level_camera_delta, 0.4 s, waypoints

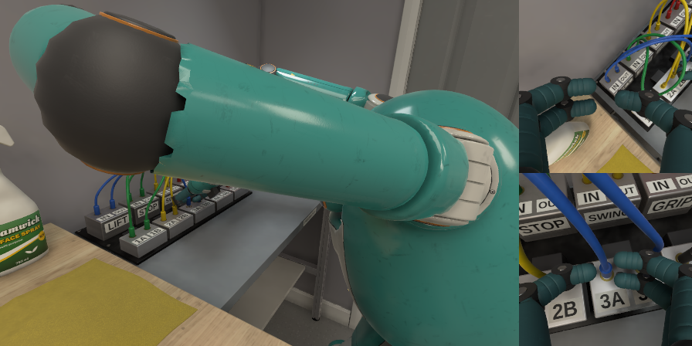R -194 349 756, -55 69 48, 64 -2 77, 16, tips 0 -17 130, 12 16 130, -12 16 130. L -330 125 577, -33 70 63, 94 27 20, 17, tips 0 18 130, 12 -17 131, -12 -16 131. Base. Camera 1262, 1 33 94, 100 -3 0

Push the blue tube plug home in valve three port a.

R498499500521470481494t500505500i500495500m500495500 L499501499500500500499t500500501i500500500m500500500 B500500500
